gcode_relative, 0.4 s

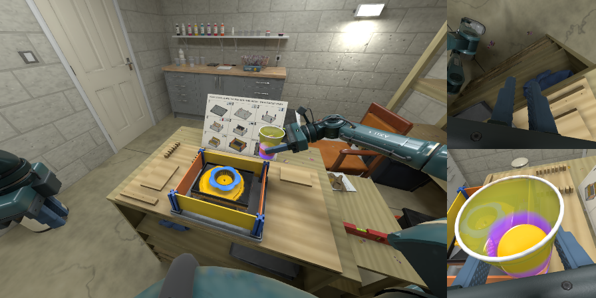R 510 -276 207, 32 85 -43, 94 -35 0, 67. L 365 310 200, 0 0 -100, 96 26 -1, 16. Base. Head -13 38. Camera 114 -19 532, 77 -18 -62, -22 -97 0

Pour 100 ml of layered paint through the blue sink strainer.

T1 G91 G1 X32.6 Y-80.2 Z-23.6 A0.1 B0.1 C-15.1 S62.1
